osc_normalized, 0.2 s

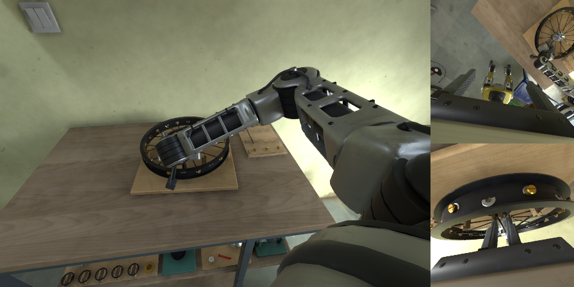R 532 -270 85, 59 -43 -69, 59 81 -1, 18. L 401 48 510, 0 0 -100, 0 -100 0, 110. Base. Head -39 39. Camera 106 -54 504, 60 -49 -63, -63 -77 0

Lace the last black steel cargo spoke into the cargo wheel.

[-0.002, 0.002, 0.009, 0.000, 0.000, 0.000, 0.66, 0.000, 0.000, 0.000, 0.000, 0.000, 0.000, -1.00, 0.000, 0.000, 0.000, 0.000, 0.000]
